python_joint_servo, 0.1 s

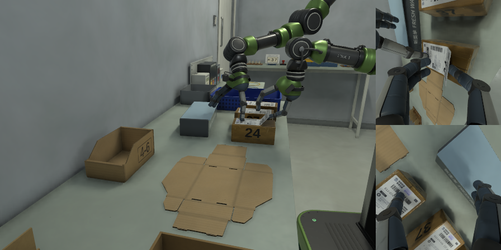R joints -29 40 39 35 -78 55, 628 145 93, 34 13 -93, 74 -65 17, 126, tips 0 -78 144, 12 74 146, -12 74 146. L joints -1 -9 109 0 -100 -8, 496 205 109, 64 -10 -76, -75 12 -65, 32, tips 0 26 145, 12 -23 147, -12 -23 146. Torso joints 757. Base. Camera 639 1218 374, 12 -94 -30, -99 -13 -1
right.servo_j([-0.505, 0.697, 0.685, 0.611, -1.354, 0.955])
right.gripper.move(0.126)
right.move_thumb(0.000, -0.078, 0.144)
right.move_index(0.012, 0.074, 0.146)
right.move_middle(-0.012, 0.074, 0.146)
left.servo_j([-0.010, -0.151, 1.900, -0.003, -1.743, -0.141])
left.gripper.move(0.032)
left.move_thumb(0.000, 0.026, 0.145)
left.move_index(0.012, -0.023, 0.147)
left.move_middle(-0.012, -0.023, 0.146)
torso.move(0.757)
base.move(0.000, 0.000, 0.000)

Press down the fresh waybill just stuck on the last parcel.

right.servo_j([-0.517, 0.688, 0.684, 0.573, -1.325, 0.964])
right.gripper.move(0.120)
right.move_thumb(0.000, -0.069, 0.148)
left.servo_j([-0.009, -0.154, 1.908, -0.002, -1.752, -0.142])
left.gripper.move(0.028)
left.move_thumb(0.000, 0.022, 0.145)
left.move_middle(-0.012, -0.022, 0.146)
